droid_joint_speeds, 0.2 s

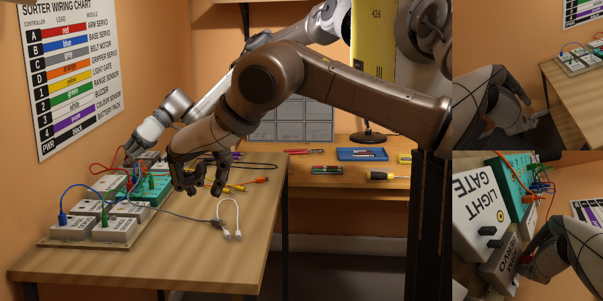R joints 26 72 -59 92 17 -1 0, 668 -449 52, 66 -22 -72, 39 92 7, 5, tips 16 35 134, 18 65 136, 7 48 68, -11 46 60. L joints 20 69 -7 117 85 -68 22, 576 364 243, -12 -33 -94, -94 34 0, 11, tips 15 -32 134, 17 -69 135, 7 -47 80, -11 -43 71. Torso joints 760. Base. Camera 703 1171 545, -19 -94 -28, -98 21 -4

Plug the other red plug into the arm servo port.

[-0.01, 0.00, 0.01, 0.01, 0.00, 0.00, 0.00, 0.89, -0.002, -0.012, -0.003, -0.004, 0.012, -0.002, 0.000, 0.000, 0.000, 0.000, 0.000, 0.000, -0.01, 0.00, 0.01, 0.01, 0.00, 0.00, 0.00, 0.90, 0.000, 0.000, 0.000, 0.000, 0.000, 0.000, 0.000, 0.000, 0.000, 0.000, 0.000, 0.000, 0.000, 0.000, 0.000, 0.00]
